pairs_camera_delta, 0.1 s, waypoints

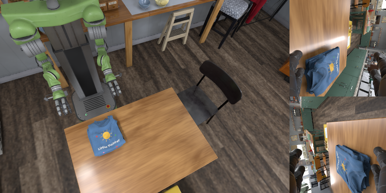R -509 105 1064, 35 94 1, -25 8 96, 126, tips 18 -74 147, 18 74 147, -18 74 147, -18 -74 147. L -198 -15 1157, 36 93 1, 25 -9 -96, 126, tips 19 74 147, 18 -74 147, -18 -74 147, -18 74 147. Base. Camera 1205, 6 -50 -86

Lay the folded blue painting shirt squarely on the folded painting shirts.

done
